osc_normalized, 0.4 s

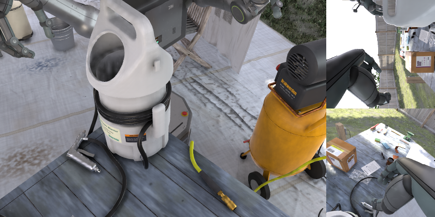R 372 -684 1318, 23 22 -95, 22 -96 -17, 50, tips 18 22 148, 25 90 149, 5 90 149, -15 91 145, -32 93 130. L 692 -251 1336, 71 -51 -48, 42 86 -29, 39, tips 18 -16 148, 18 -95 149, 7 -52 88, -12 -48 79, -25 -46 71. Camera 942 -897 1667, -46 51 -72, 74 67 0

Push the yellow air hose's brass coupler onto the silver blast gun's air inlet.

[-0.016, -0.016, 0.027, 0.005, -0.019, -0.055, 0.13, 0.000, 0.000, 0.000, 0.000, 0.000, 0.000, 0.000, 0.000, 0.000, 0.000, 0.000, 0.000, 0.000, 0.000, 0.000, -0.053, -0.172, -0.074, 0.168, 0.050, 0.096, 0.32, 0.000, 0.000, 0.000, 0.000, 0.000, 0.000, 0.000, 0.000, 0.000, 0.000, 0.000, 0.000, 0.000, 0.000, 0.000]
